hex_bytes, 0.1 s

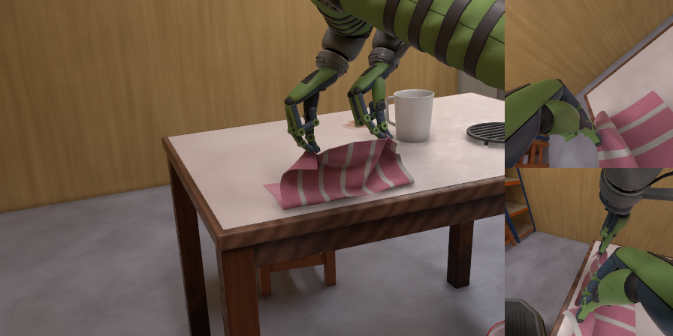R 243 331 1090, 15 91 -37, -95 4 -30, 0, tips 15 25 147, 19 40 144, 6 39 71. L 98 331 1042, 8 98 -16, 95 -3 30, 0, tips 19 -35 146, 16 -48 143, 6 -37 66. Camera 452, -2 33 94, 100 7 0

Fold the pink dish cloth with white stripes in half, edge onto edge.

764805832800800800FFF8008008008008008008008008008917F9858800800800FFF800800800800800800800800800
